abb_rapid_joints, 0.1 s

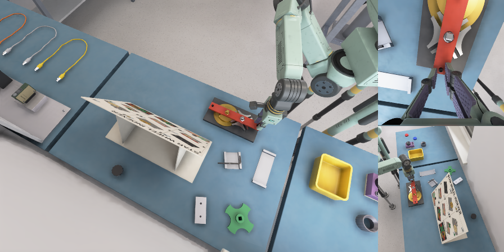R joints 44 124 -74 128 -54 81 99, 517 176 59, 0 0 -100, -23 -97 0, 17. Torso joints 567. Base. Camera 823 507 776, -1 -40 -92, -100 -2 2
MoveAbsJ [43.7,123.9,-74.4,127.7,-54.1,80.7,99.2], vmax, fine, tool0;
g_MoveTo 17.2;
Set_torso [566.8];
Set_base [0.0,0.0,0.0];

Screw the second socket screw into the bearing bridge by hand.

MoveAbsJ [43.3,122.4,-74.0,127.7,-55.0,81.9,97.8], vmax, fine, tool0;
